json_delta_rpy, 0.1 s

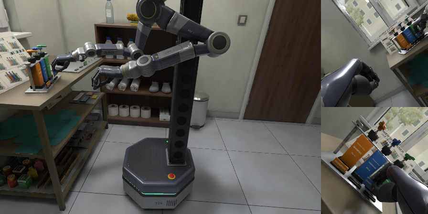R 637 -93 824, 47 -1 -88, 86 25 45, 0, tips 19 57 118, 22 71 127, 4 68 126, -10 38 59, -22 37 54. L 307 271 881, 58 -2 -82, -82 2 -58, 0, tips 14 -48 123, 21 -55 125, 4 -51 125, -13 -51 122, -28 -53 109. Base. Camera 74 1094 1199, -5 -89 -45, -100 3 5

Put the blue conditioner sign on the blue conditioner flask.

{"right": {"position": {"x": 3.1, "y": 10.8, "z": -4.9}, "rotation": {"roll": -0.2, "pitch": 0.2, "yaw": 0.5}}}
